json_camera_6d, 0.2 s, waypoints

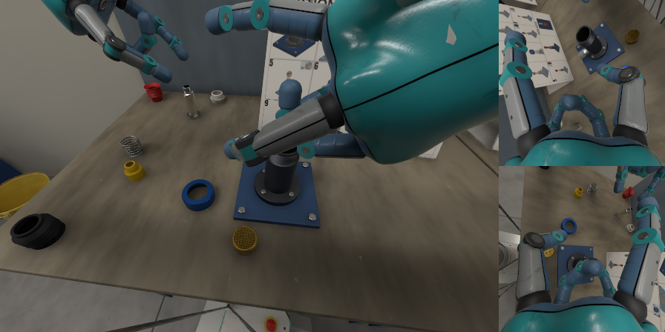R 14 -33 158, -61 13 78, 63 -51 59, 59, tips 0 -36 123, 87 0 115, 0 36 123, 17 0 79. L -98 -132 224, 71 48 51, -1 74 -68, 60, tips 0 37 123, 88 0 115, 0 -37 123, 17 0 79. Base. Head 16 48. Camera 302, 0 -67 -74
{"right": {"position": [0.014, -0.033, 0.158], "rotation": [-0.474, -0.850, -0.228, 0.631, -0.509, 0.586], "gripper": 0.059, "thumb": [0.000, -0.036, 0.123], "index": [0.087, 0.000, 0.115], "middle": [0.000, 0.036, 0.123], "ring": [0.017, 0.000, 0.079]}, "left": {"position": [-0.098, -0.132, 0.224], "rotation": [0.702, -0.478, -0.528, -0.009, 0.735, -0.677], "gripper": 0.060, "thumb": [0.000, 0.037, 0.123], "index": [0.088, 0.000, 0.115], "middle": [0.000, -0.037, 0.123], "ring": [0.017, 0.000, 0.079]}, "base": [0.000, 0.000, 0.000], "head": [0.278, 0.837]}

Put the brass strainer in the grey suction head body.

{"right": {"position": [0.012, 0.017, 0.183], "rotation": [-0.493, -0.844, -0.211, 0.655, -0.519, 0.549], "gripper": 0.059, "thumb": [0.000, -0.037, 0.123], "index": [0.087, 0.000, 0.115], "middle": [0.000, 0.037, 0.123], "ring": [0.017, 0.000, 0.080]}, "left": {"position": [-0.098, -0.132, 0.223], "rotation": [0.703, -0.476, -0.529, -0.010, 0.737, -0.676], "gripper": 0.060, "thumb": [0.000, 0.037, 0.123], "index": [0.088, 0.000, 0.115], "middle": [0.000, -0.037, 0.124], "ring": [0.017, 0.000, 0.080]}, "base": [0.000, 0.000, 0.001], "head": [0.278, 0.837]}
